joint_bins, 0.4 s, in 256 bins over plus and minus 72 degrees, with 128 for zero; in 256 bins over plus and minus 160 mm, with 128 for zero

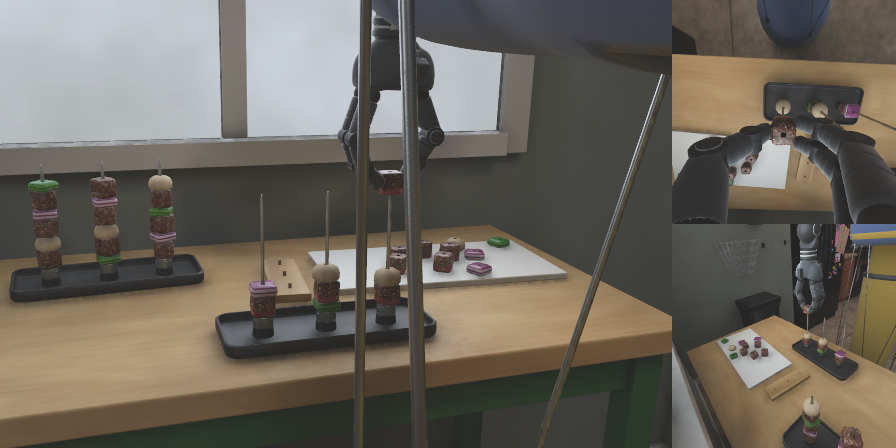R joints 92 31 -115 116 -68 -9 89, 620 -105 227, 0 0 -100, 11 99 0, 27, tips 0 -26 176, 15 23 178, -15 23 178. Torso joints 945. Camera -246 346 414, 89 -38 -26, -39 -92 2

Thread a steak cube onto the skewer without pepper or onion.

122 127 126 123 132 123 124 20 128 128 128 128 128 128 128 128 128 127
